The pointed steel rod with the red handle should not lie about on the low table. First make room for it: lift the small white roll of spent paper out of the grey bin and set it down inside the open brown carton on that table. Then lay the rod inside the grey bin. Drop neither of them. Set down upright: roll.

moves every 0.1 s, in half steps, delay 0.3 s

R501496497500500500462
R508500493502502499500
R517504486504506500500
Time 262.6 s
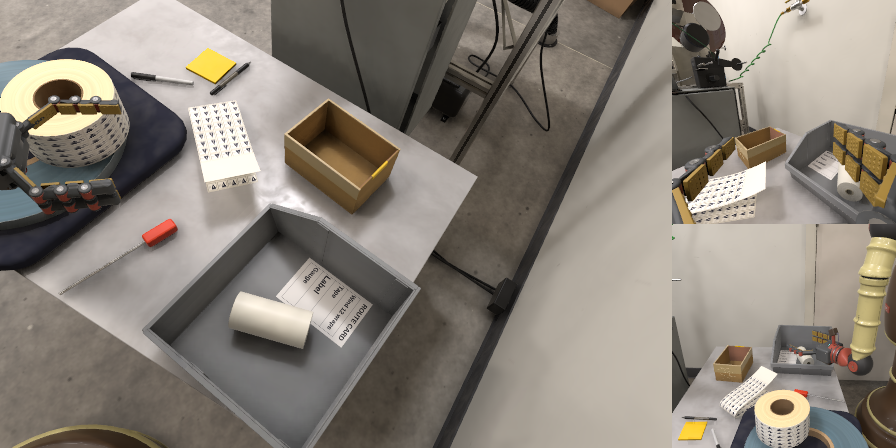C561 R443620346598507519520500402132e379512313

R525508480509514500500
R529508478514524501500
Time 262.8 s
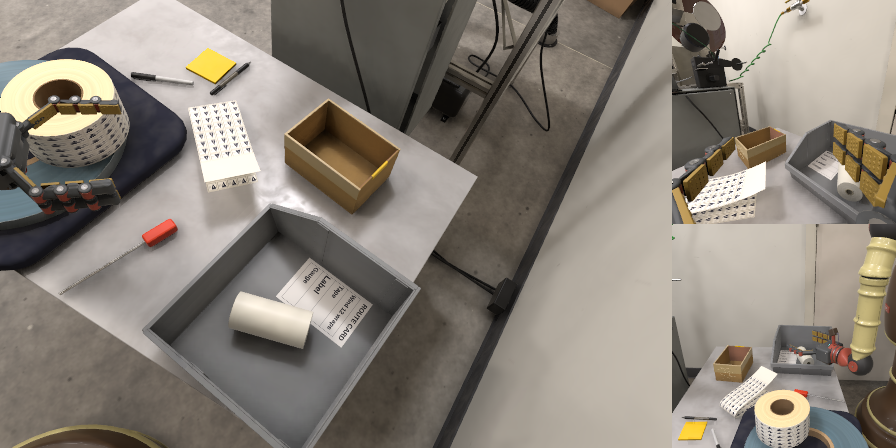C561 R443620346598507519519500402132e379512313

R529508478518530499500
R525508480520532498500
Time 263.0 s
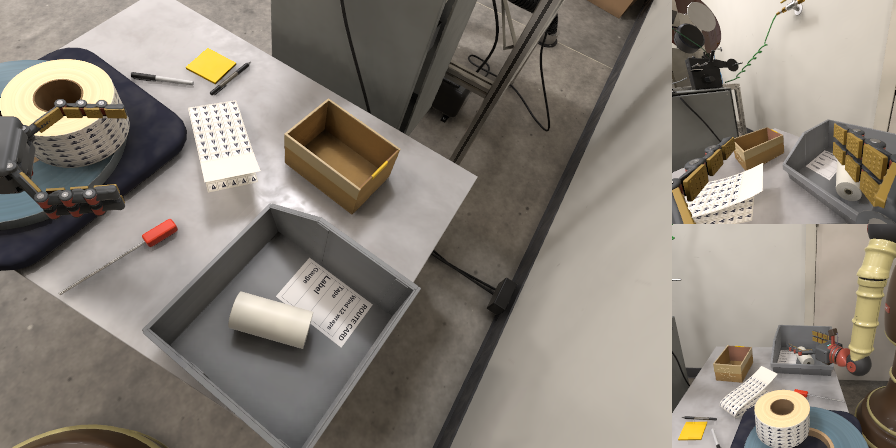C561 R445621344598506516516502401131e381513313

R524508480520532498500
R524506480521532500500
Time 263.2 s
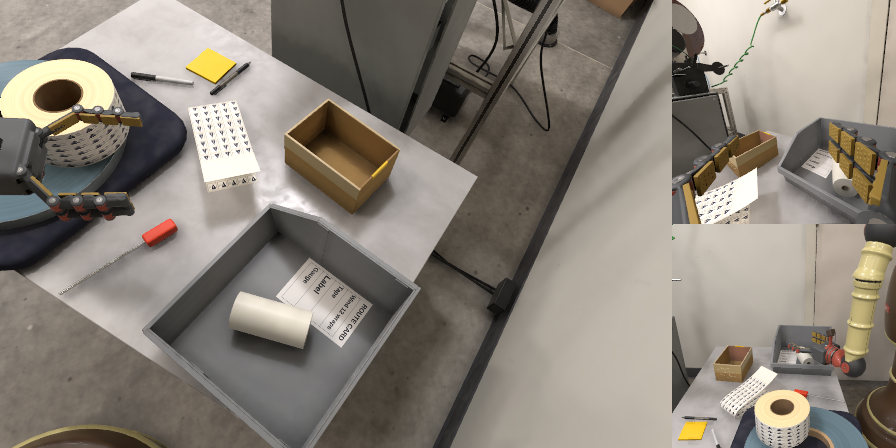C561 R449622342600506507506508401119e383515314

R523506479519530501500
R524508480518530499500
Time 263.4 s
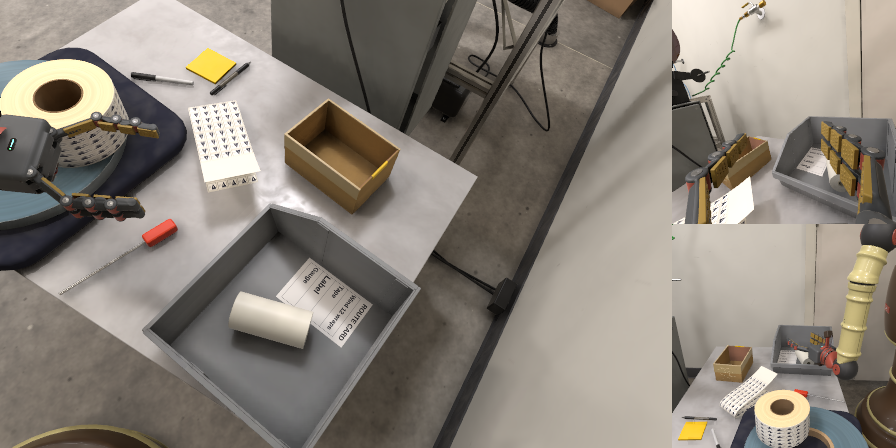C561 R451623340600505495494515401101e386518314

R522508481520532498500
R524508480521532500500
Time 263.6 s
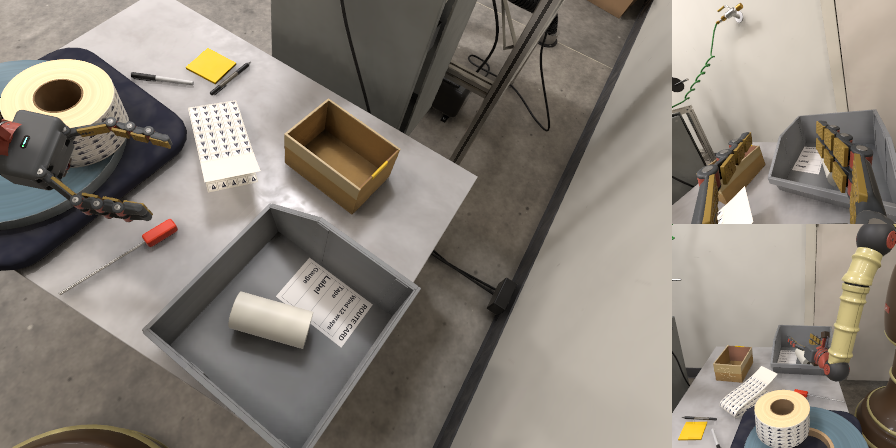C561 R454624338598506483482523404094e389521315

R524506480521530500500
R524506480520532498500
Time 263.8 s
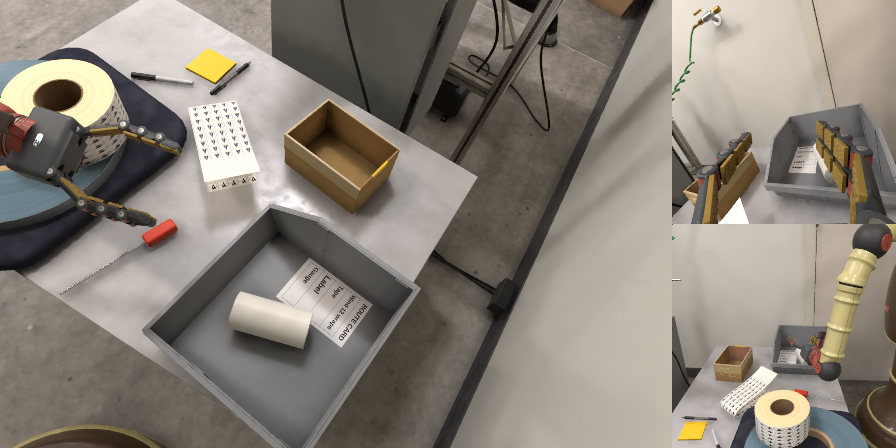C561 R456626336596507472471529409094e393523315

R522508481518532499500
R521510480519530501500
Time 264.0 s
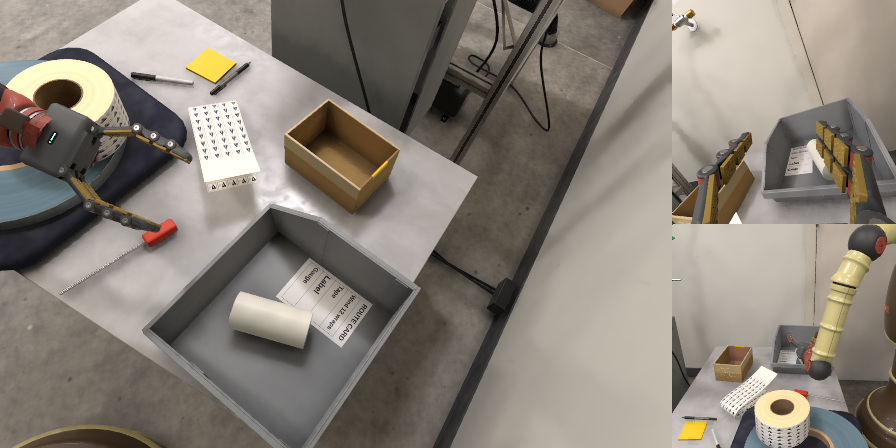C561 R459627334592510462461536415094e397525315

R522508481521530500500
R522506481520532498500
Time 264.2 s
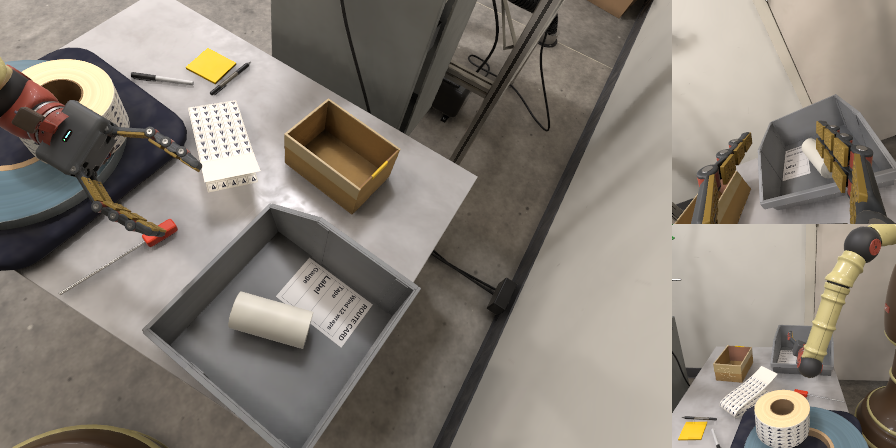C561 R461628333587512451451542424094e401527315

R521508480518532499500
R524508480521532500500
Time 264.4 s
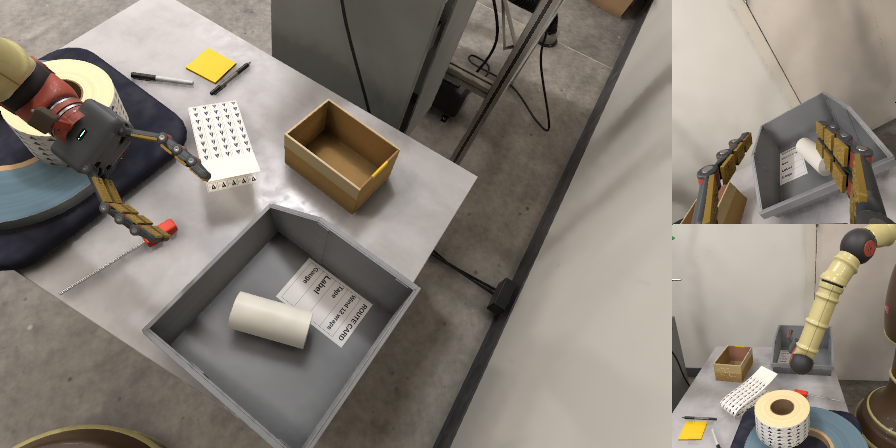C561 R463629331580516443443547433094e405528315

R522508481521532500500
R522508481520532498500
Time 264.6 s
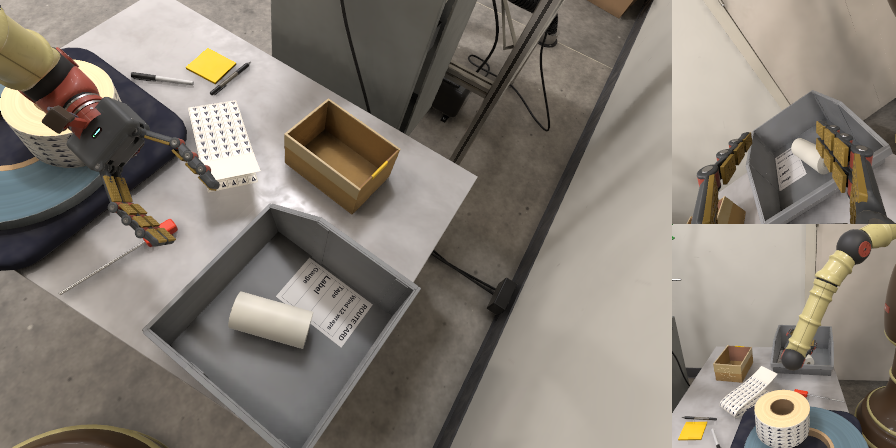C561 R466631329573520435435552444094e410529315

R522508481518530499500
R522508481519530501500
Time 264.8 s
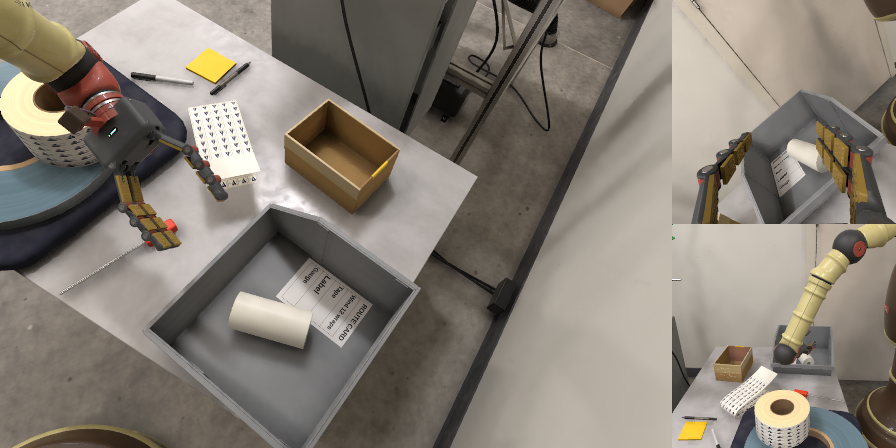C561 R468632327565526428429556456094e415529315

R520508482521532500500
R520508482521532500500
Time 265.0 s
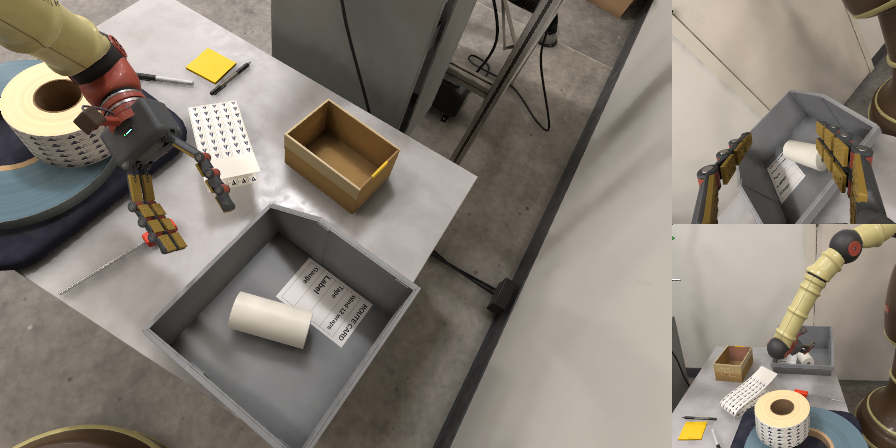C561 R471633325556530423425559469094e420529314

R522508481521532500500
R522508481520532498500
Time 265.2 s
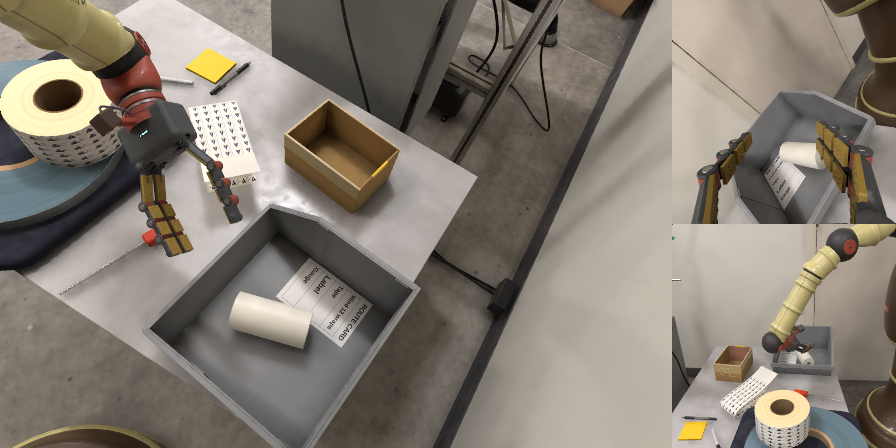C561 R473635324547536419422560482094e425529314

R520510482520532498500
R520510482521532500500
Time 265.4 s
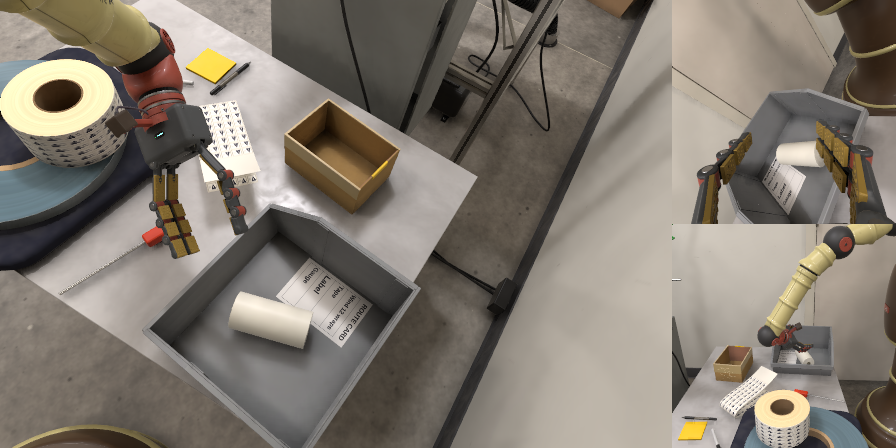C561 R475636322537542417421561496094e431527313

R521508484521530500500
R520508482519530501500
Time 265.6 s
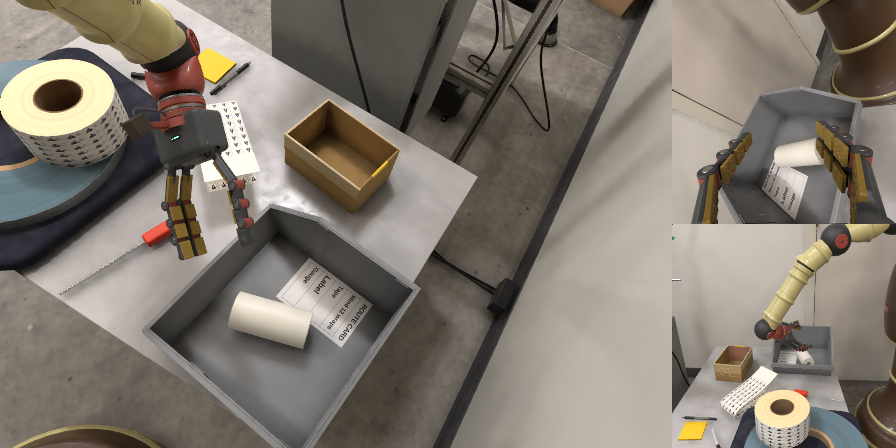C561 R477638320527548417422562510094e436525312

R520508482519532501500
R523508483520532498500
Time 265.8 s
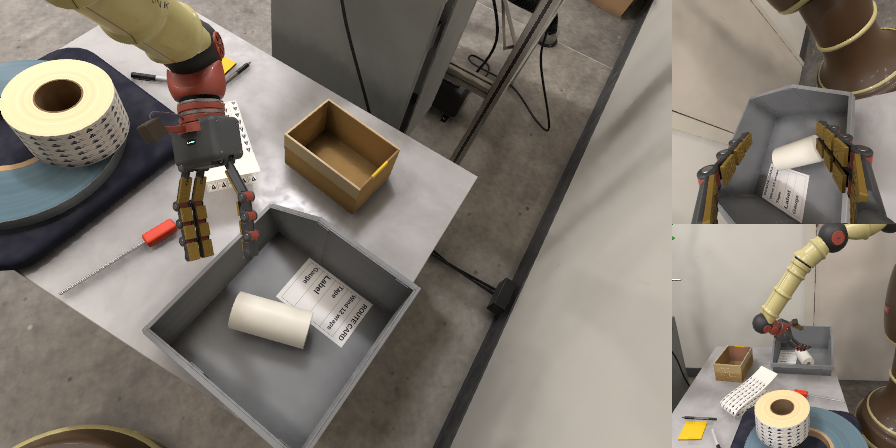C561 R480639319517555418424560524094e442523310

R521508484520532498500
R521508484521532500500
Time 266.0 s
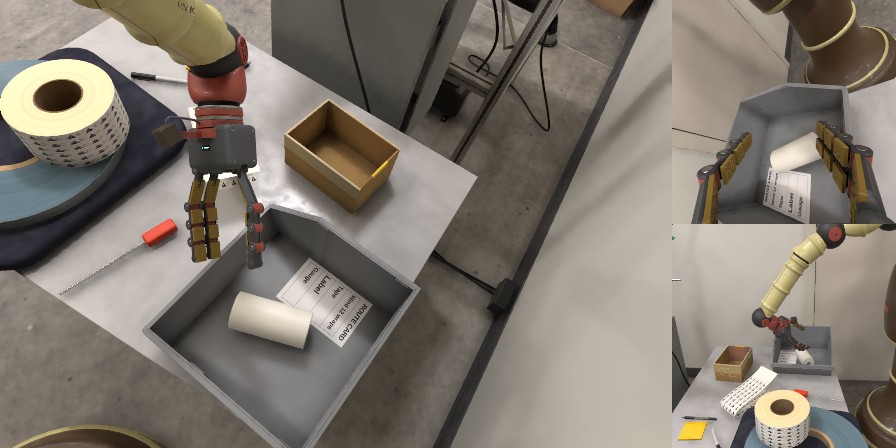C561 R482640317508560420428558537094e447520308

R520510482521532500500
R521510484521532500500
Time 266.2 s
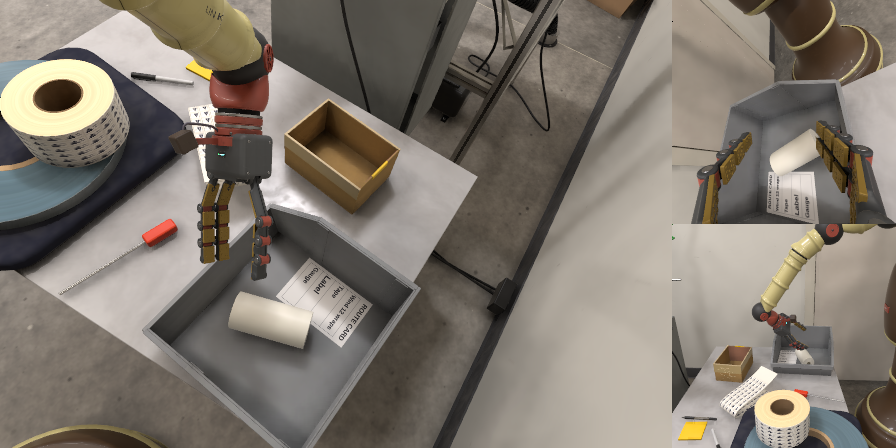C561 R484642315499566425433556550094e453518306

R520508487521532500500
R522508486520530498500
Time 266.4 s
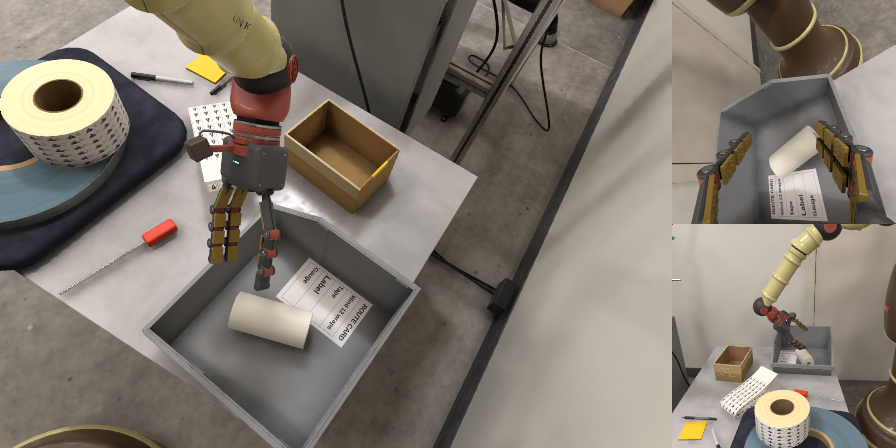C561 R487643314490571430440551561094e458514303

R521510484520530498500
R521510484521532500500
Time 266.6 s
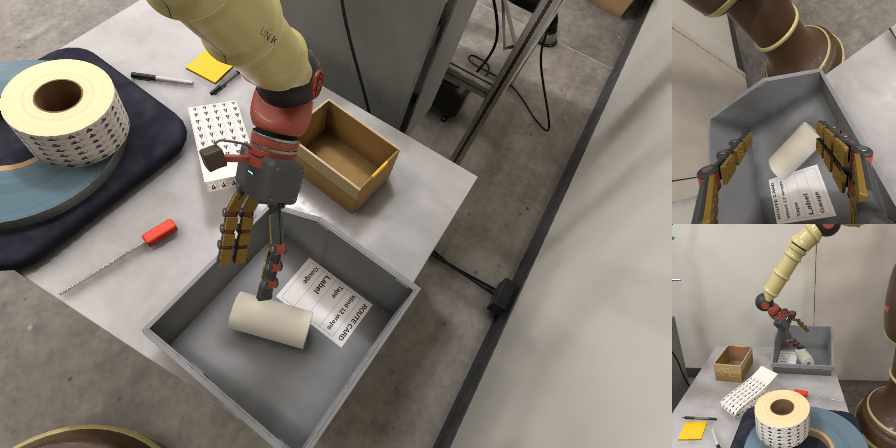C561 R489645312482576438448546572094e464511300

R521510484521532500500
R521510484521532500500
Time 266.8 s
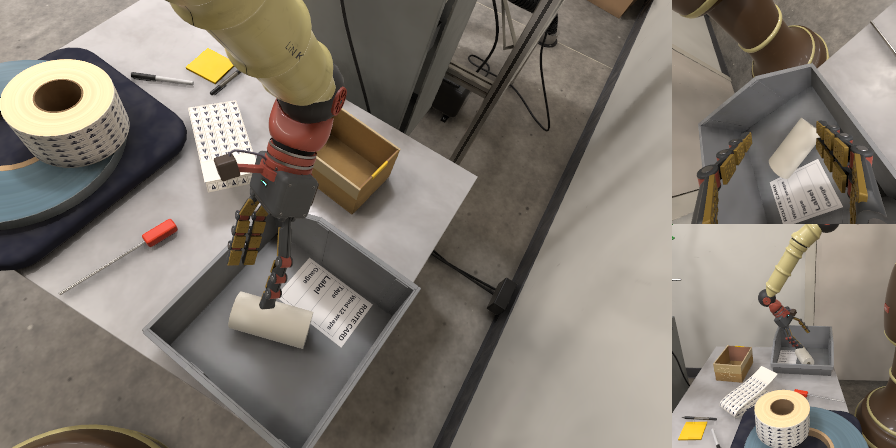C561 R491646311476580446457541580094e468508297

R520510487520532498500
R520510487520532498500
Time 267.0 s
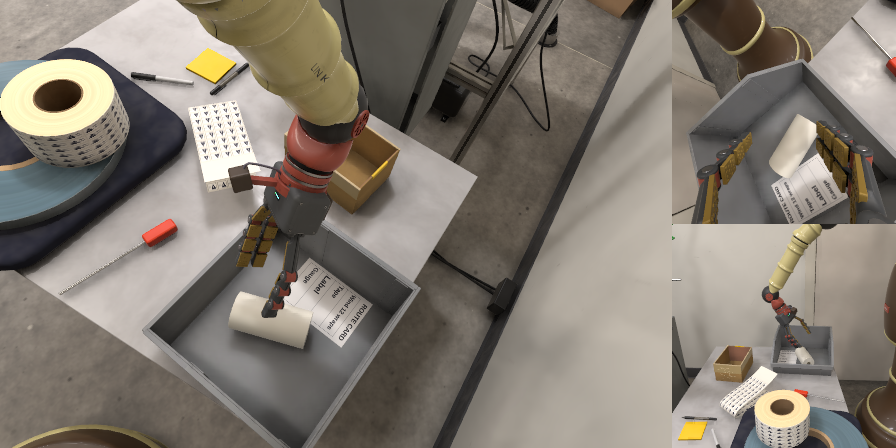C561 R494648309469584455467535588094e473505293

R518508488518528499500
R515506490515522499500
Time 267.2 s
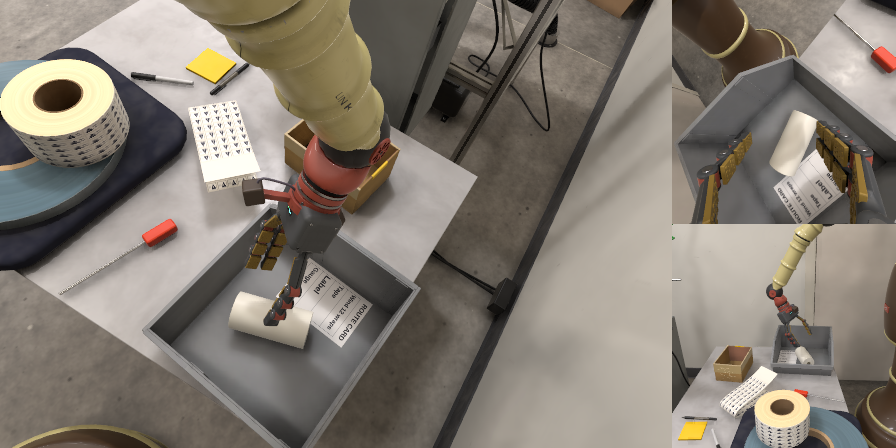C561 R496649308465587466478528593094e478503288

R507504492509514500500
R503498496504506500500
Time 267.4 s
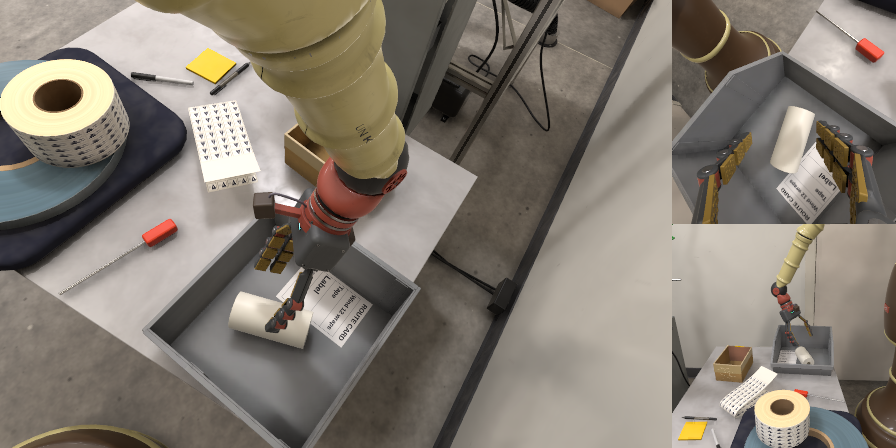C561 R498651307462589476490522597094e482501284

hold
hold
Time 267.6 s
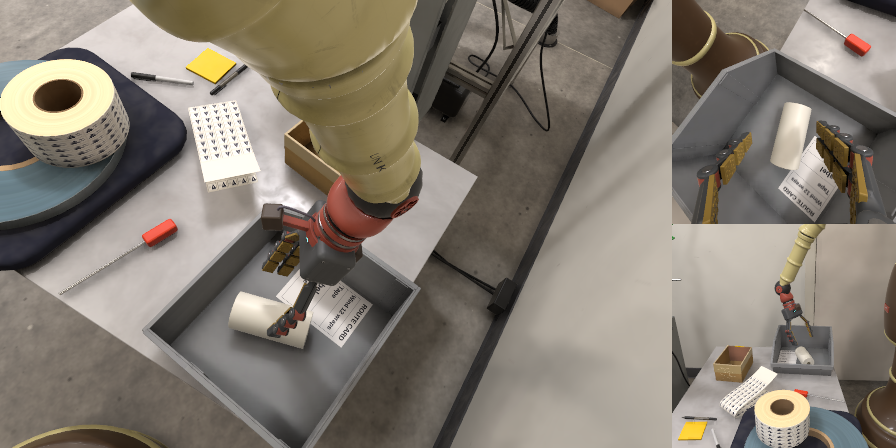C561 R500652305460590483497517598094e485500280

hold
hold
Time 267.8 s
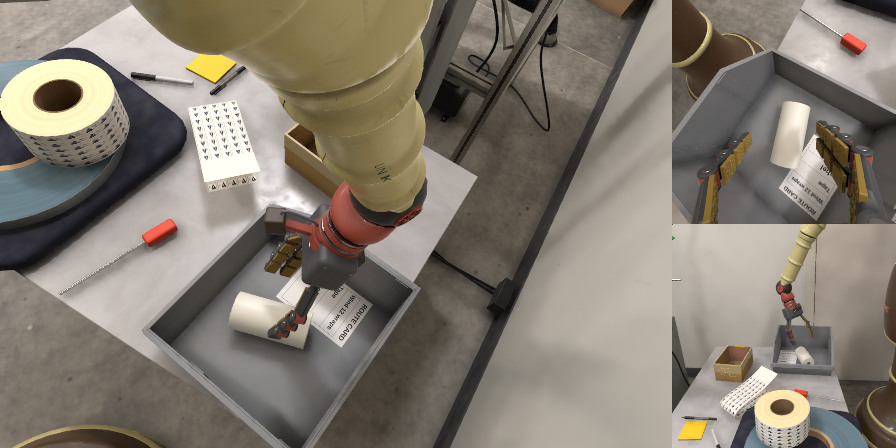C561 R500652306460590485499516599094e486500279

hold
R497494499
hold
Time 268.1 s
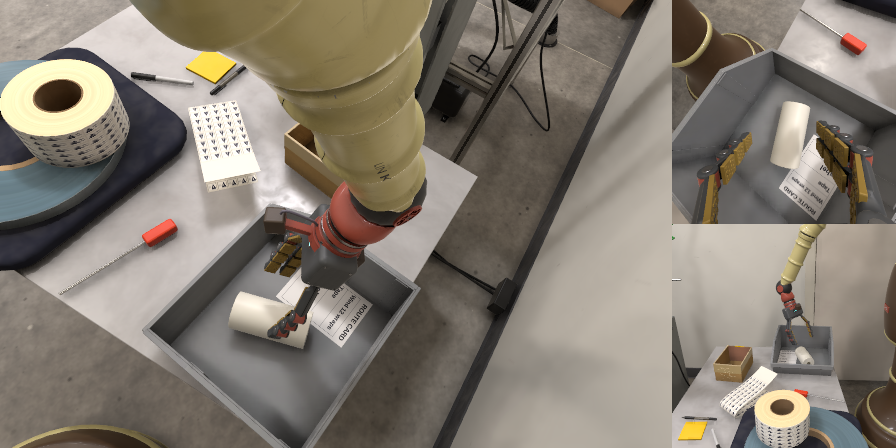C561 R500652305460590485498516599094e486499279

hold
hold
R503506496502504499500
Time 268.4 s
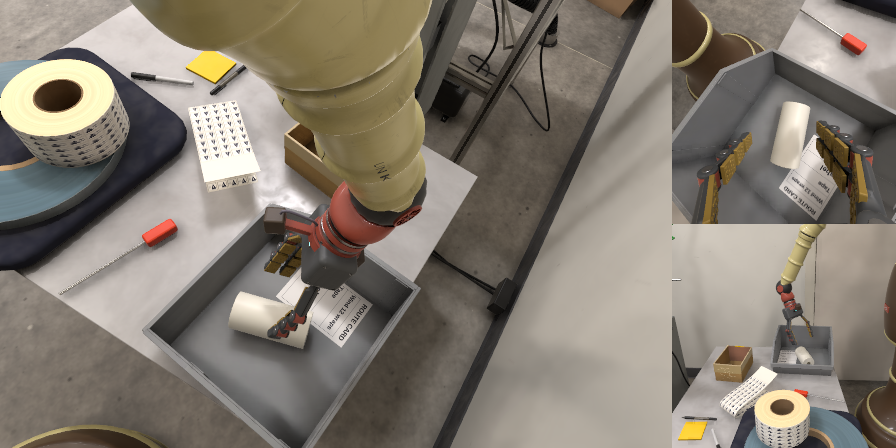C561 R500651305460590485498516599094e486499279

R508518493504508500500
R515534490511516499500
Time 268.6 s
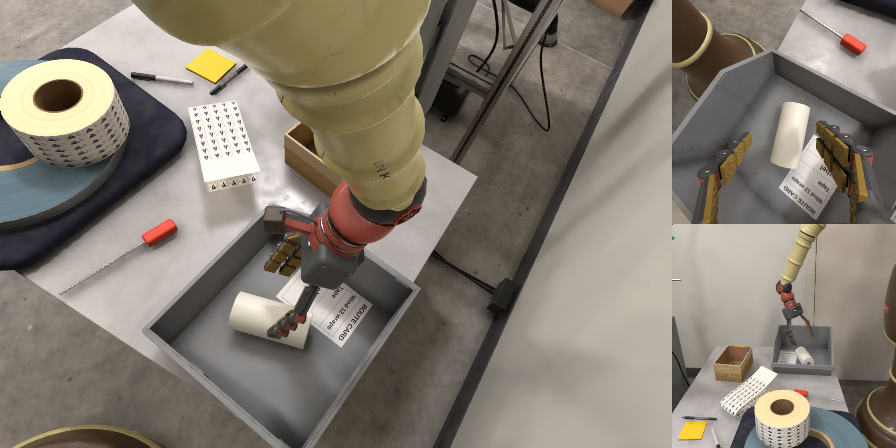C561 R500651306460590485498516599094e486499279

R522544490515524499500
R521552489518528499500
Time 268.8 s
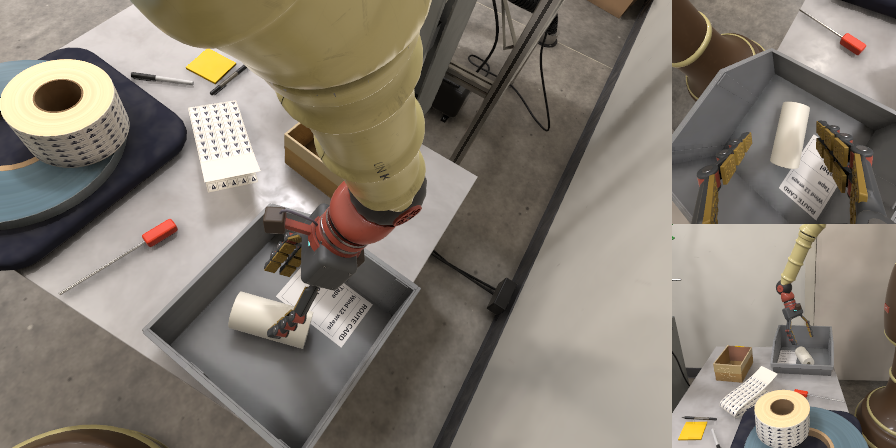C561 R500652305460591486500516599094e486499279

R518558491518526499500
R511562492513518500500
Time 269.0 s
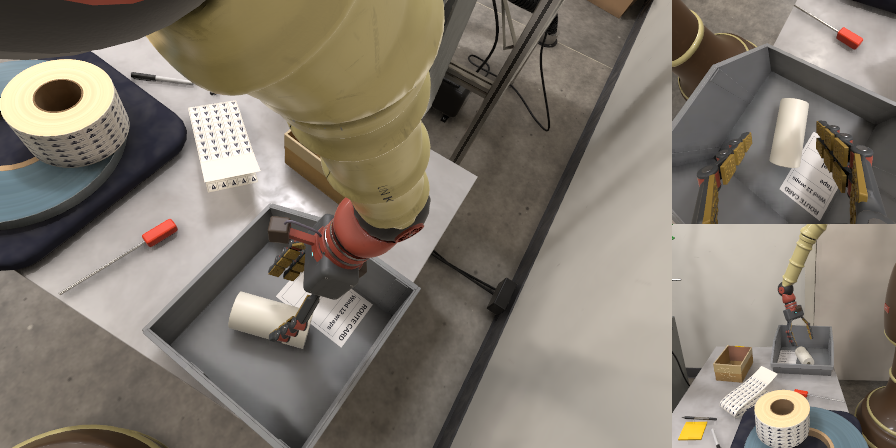C561 R502656305460591491505512599094e489502277

R504564495508510498500
R498552496504506498500
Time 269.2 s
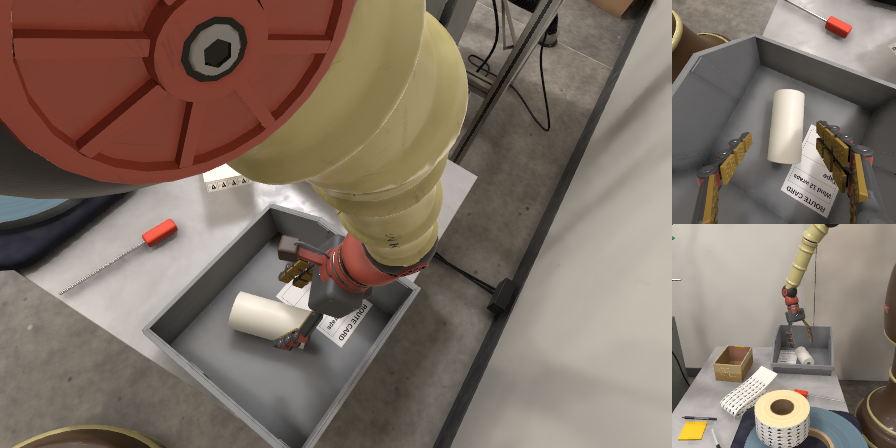C561 R504662303459591500515506599094e492507272

R495534498
R496516500
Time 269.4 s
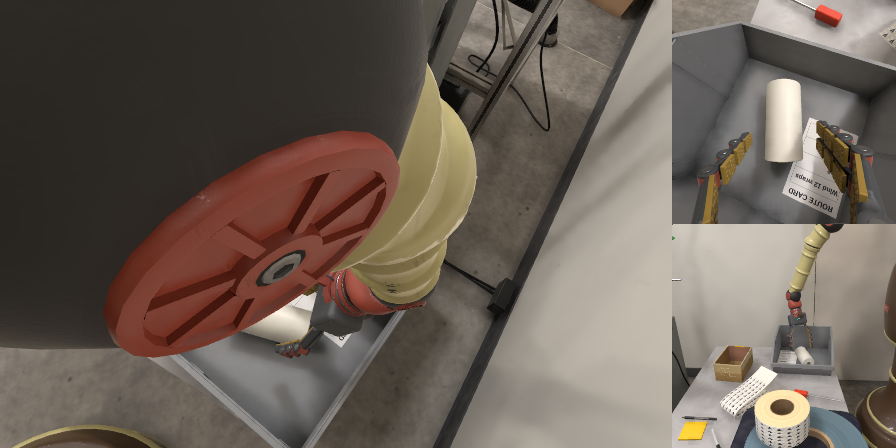C561 R506669303459591508522502598094e494513269

R496506500
R497500499
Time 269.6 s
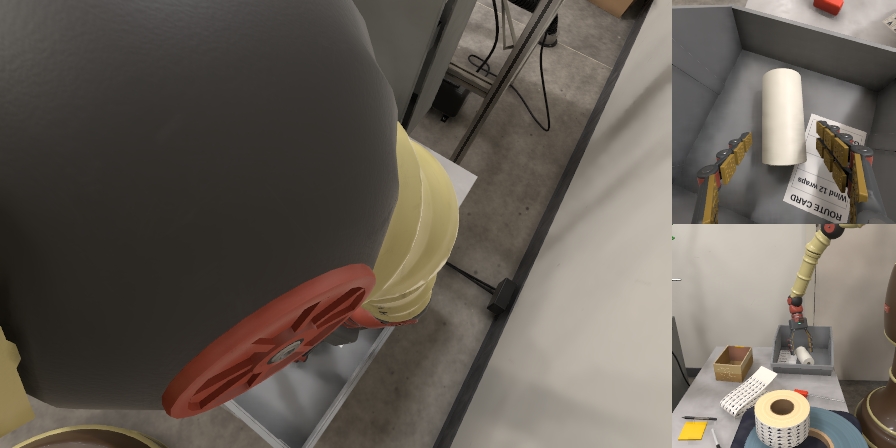C561 R506675302459591510524501597094e494519268

hold
hold
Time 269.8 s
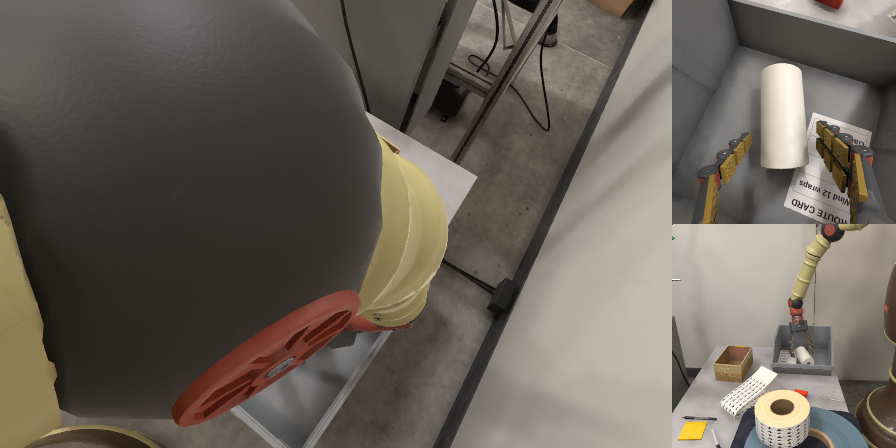C561 R506678302459591510525500597094e494521268

R497498499500500500460
R497498499500500500460
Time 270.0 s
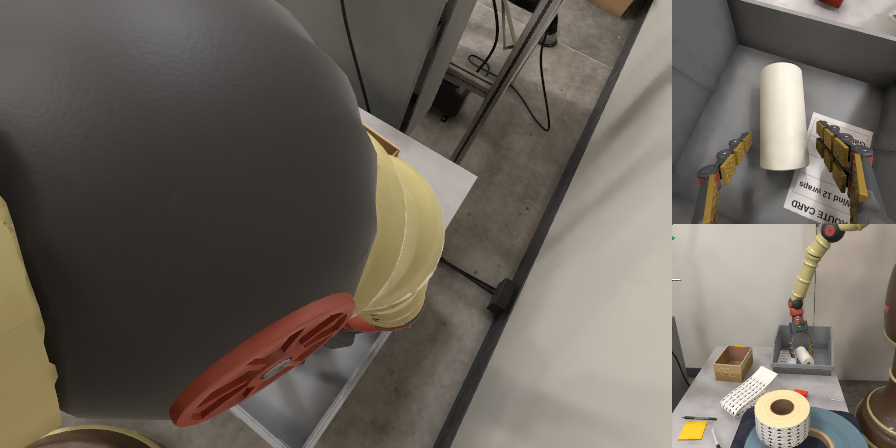C561 R505678302460591510525500597094e494522268

R498496501500500500460
hold
R497496499500500500460
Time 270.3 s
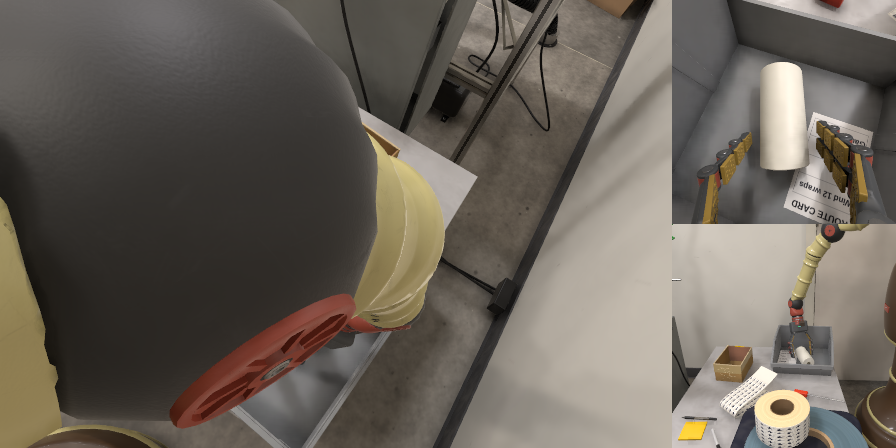C561 R506678302460591510525500597094e494522268

R497496499500500500462
hold
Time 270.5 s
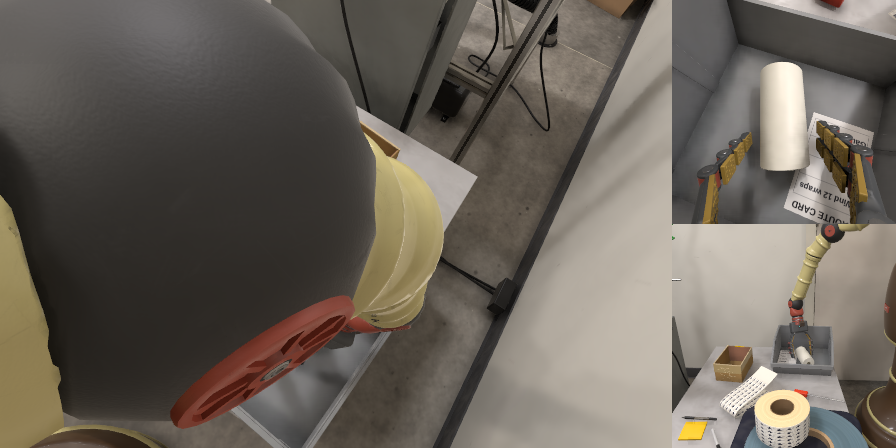C561 R505678302460591510525500597092e494522268

hold
hold
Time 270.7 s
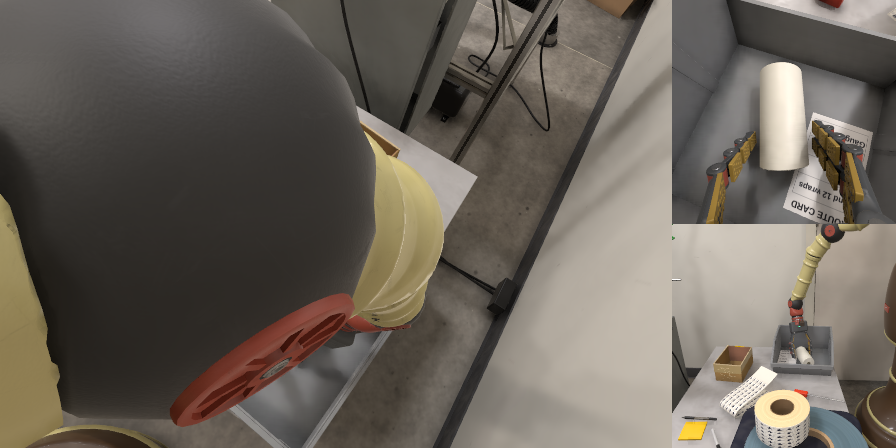C561 R505678302460591510525500597078e494522268

hold
hold
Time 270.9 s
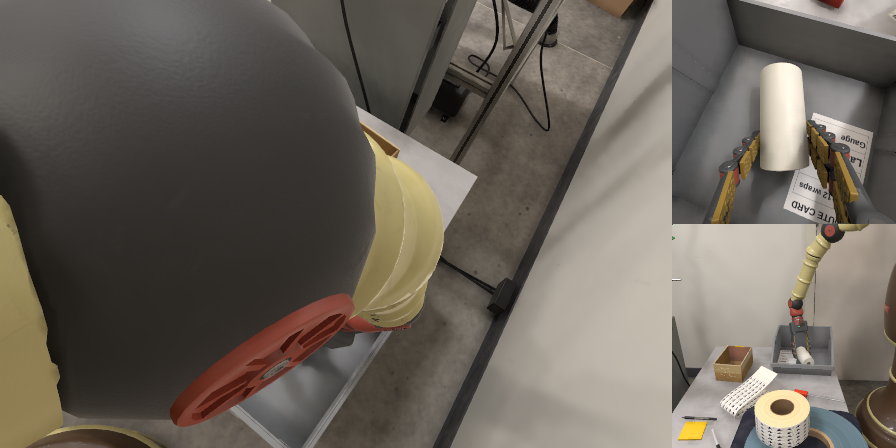C561 R505678302459591510525500597061e494522268

hold
R499488498
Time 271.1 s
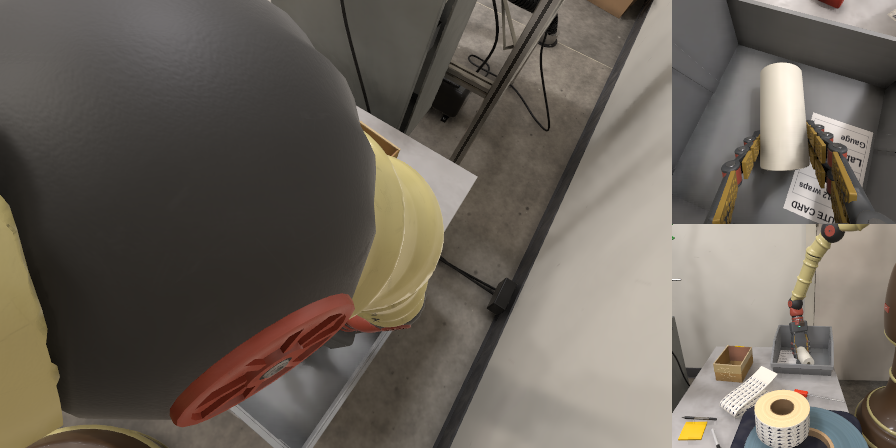C561 R505678302459591510525500597061e494522268

R500474500501498497500e504480507
R499442503502496495500
R501414506503494489500
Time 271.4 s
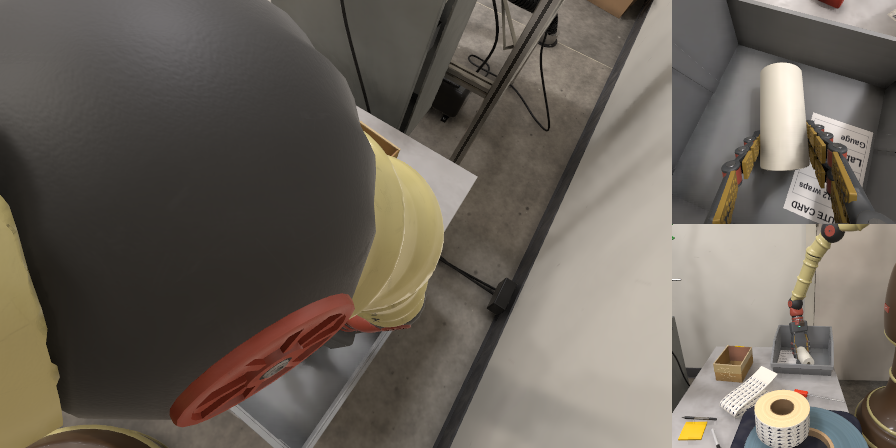C561 R505678302459591510525500597061e494522268

R504404512505490479500
R503410514506486474500
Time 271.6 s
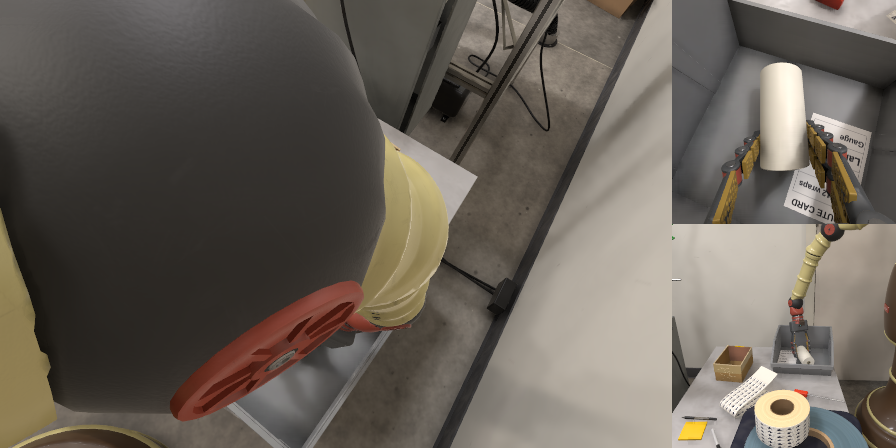C561 R506676302460591510524500597061e494519268

R504414520507484471500
R506418524507482471500
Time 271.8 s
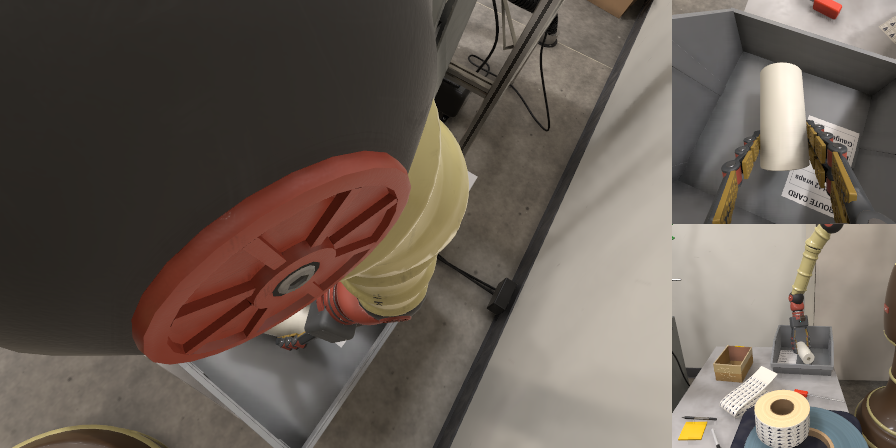C561 R506668303464593511522497597061e494508269

R506436524506486477500
R504456520505490484500
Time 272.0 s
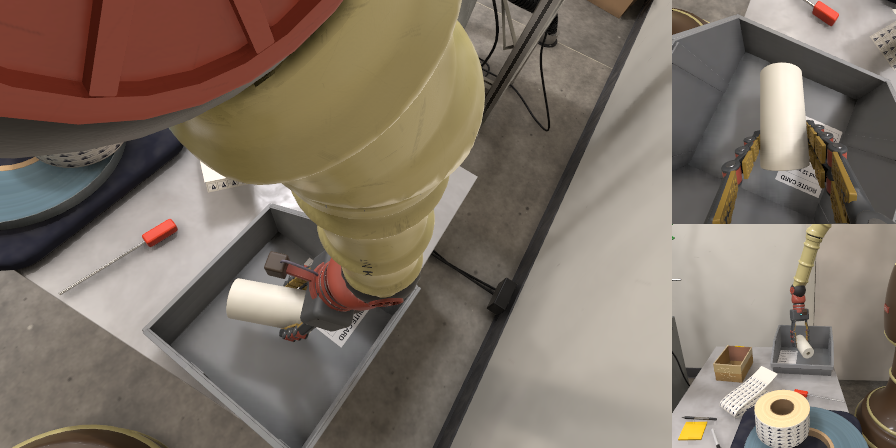C561 R506658304474596512517493598061e491496271

R502476512502494492500
hold
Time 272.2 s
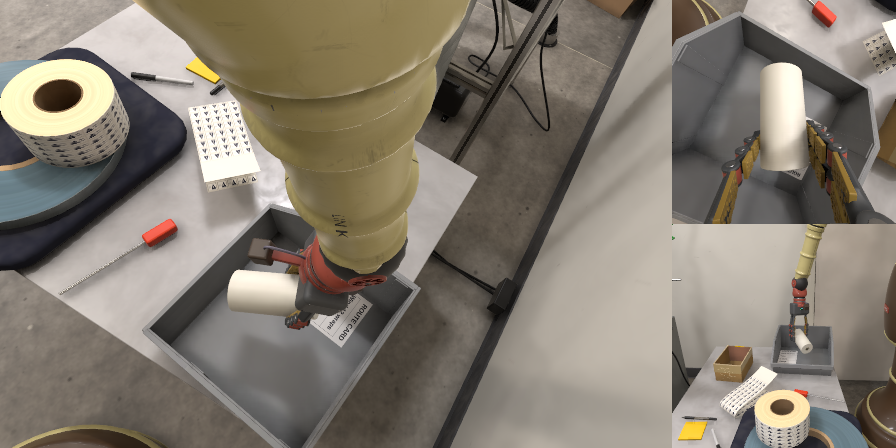C561 R507650307484598513509488599061e487485272

hold
hold
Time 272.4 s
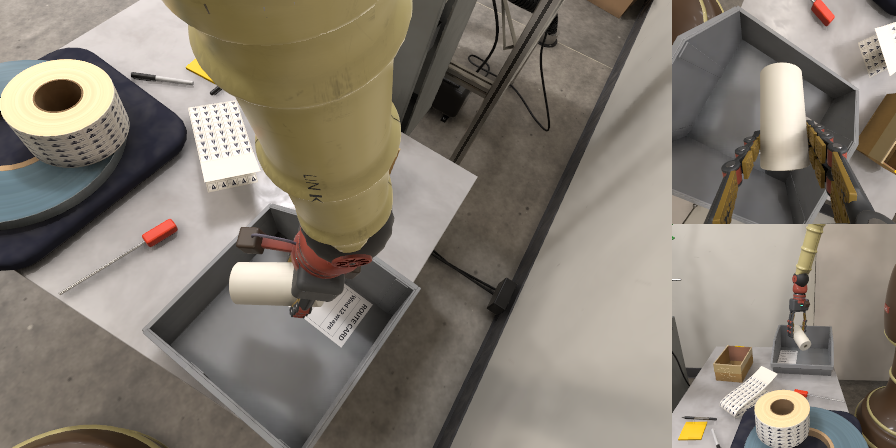C561 R508645310490598515505486599061e484480273

R501478506503498494500
R505460518506494486500
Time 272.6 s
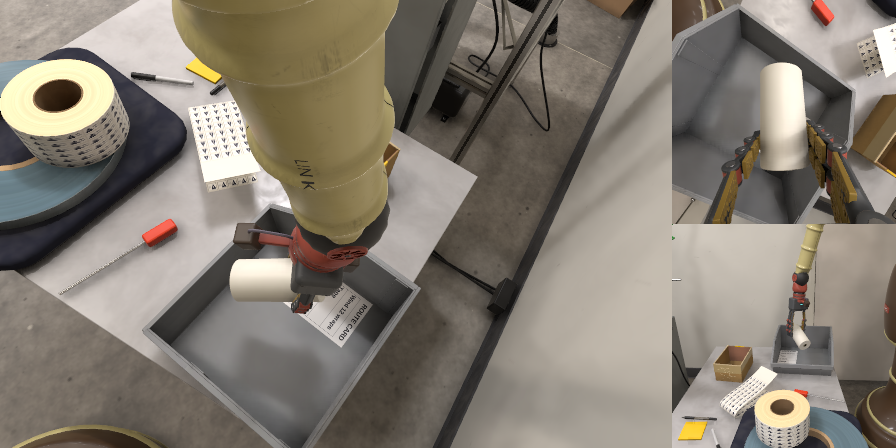C561 R508644310491599514503486599061e483479274

R509446534506488477500
R508442548505484472500
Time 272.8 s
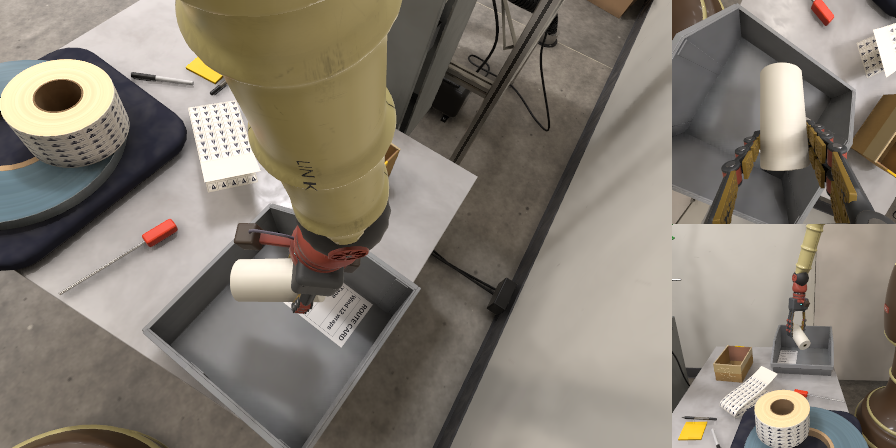C561 R508644310491599514504486599061e483479274

R513442561508484468500
R515448565508484468500
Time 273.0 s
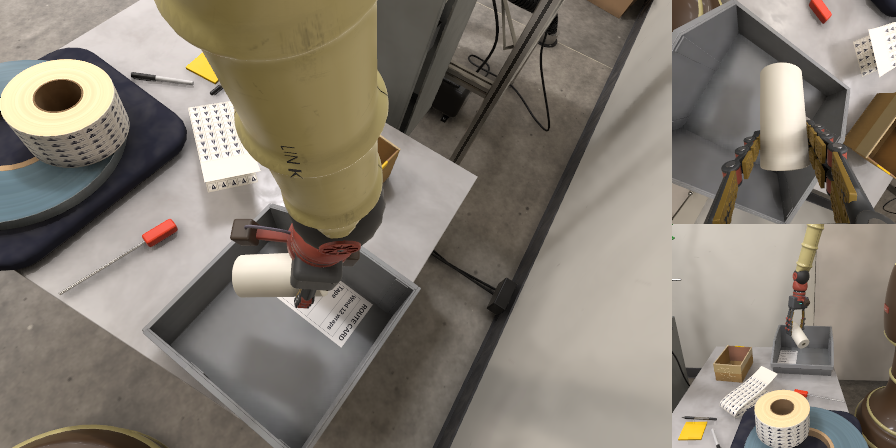C561 R509641312496599517501483599061e481475274

R516456568511484469500
R517462573511484469500
